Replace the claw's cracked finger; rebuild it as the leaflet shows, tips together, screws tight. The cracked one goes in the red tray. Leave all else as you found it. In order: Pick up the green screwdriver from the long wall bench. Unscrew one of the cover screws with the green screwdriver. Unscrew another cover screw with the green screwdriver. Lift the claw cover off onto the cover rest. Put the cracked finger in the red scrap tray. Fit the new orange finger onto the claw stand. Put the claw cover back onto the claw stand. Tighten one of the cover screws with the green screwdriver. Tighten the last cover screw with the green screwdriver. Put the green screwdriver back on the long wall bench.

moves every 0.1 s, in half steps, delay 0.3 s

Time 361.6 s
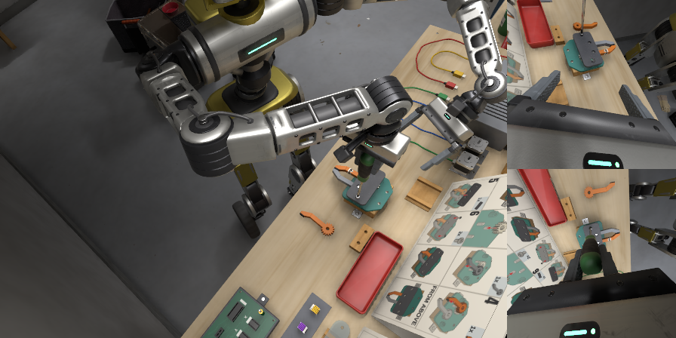C561 R539669338500600502418499557029e469611321 L572696362429565473465500593110e601637444

R496506498499378502500
R496506498500380500500
R499506497500396500500
R499504497500422500500
R500496500500472500500
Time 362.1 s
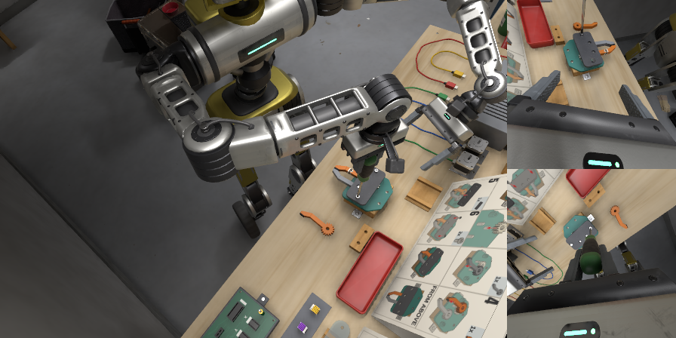C561 R538669338498600500413499451029e469615320 L572696362429565473464500593110e601637444

R502486501500524500500
R502486501500572500500
R501494503500604500500
R502500501500618500500e500482504
R503498499500620500500
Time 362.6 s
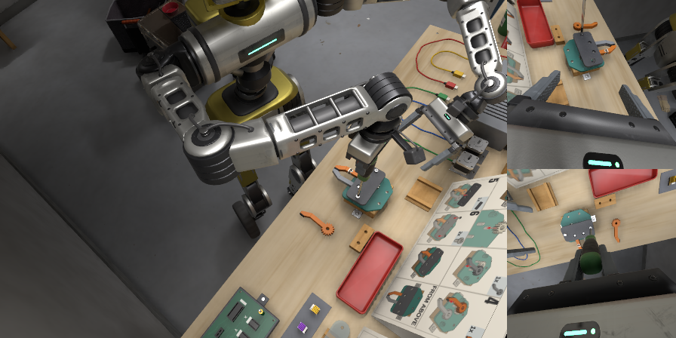C561 R538667337499600500429499429029e469616320 L572696361428565473465500593110e601637444

R503498499500620500500
R503500499500622500500
R503500499500622500500
R503500499500620500500
R501500498500620500500e498480506
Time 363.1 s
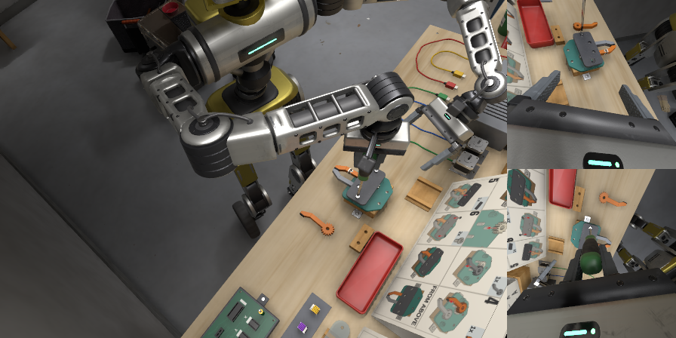C561 R538667337499600501404498530029e469612321 L572696362429565473464500593110e601637444

R501498498500620500500e497476507
R500498500500620500500e497476507
R499500497500620500500e497478507
R499500497500622500500
R499498497500622500500
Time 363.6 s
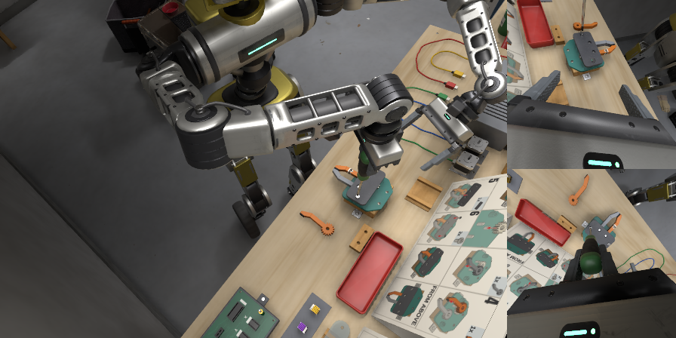C561 R539667337501600502485498599029e468607322 L572696361428565473465500593110e601637444

R498498499500620500500
R498500499500620500500
R498500499500620500500
R498500499500620500500e502468520
R497498501500622500500
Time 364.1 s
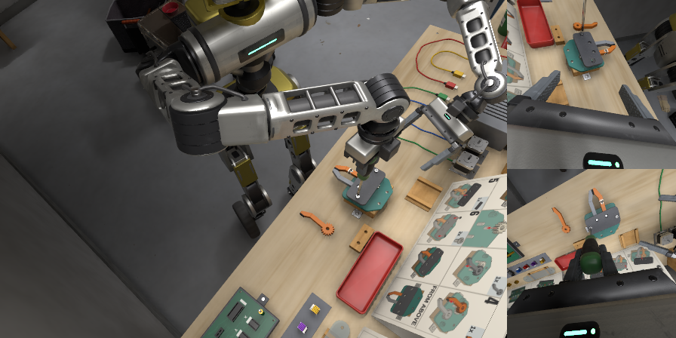C561 R539667336502600500582498557029e467601324 L572696361428565473465500593110e601637444

R497498501500618500500
R497500501500598500500
R498500499500572500500
R497500501502540501500
R500498500
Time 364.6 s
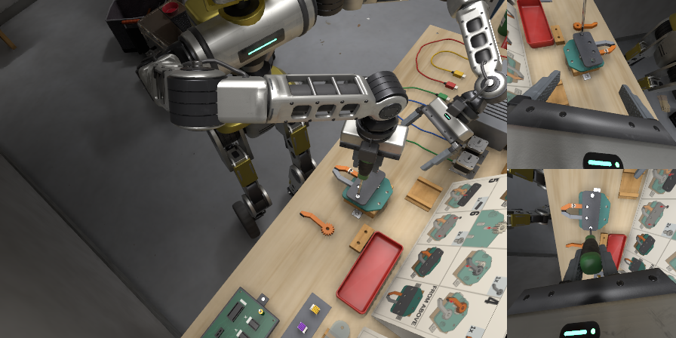C561 R538667336501600498588498453029e468594329 L572696362429565473464500593110e601637444

R500498500500502500500
hold
R500500500
R500502500500498500500
R503512499500486500500
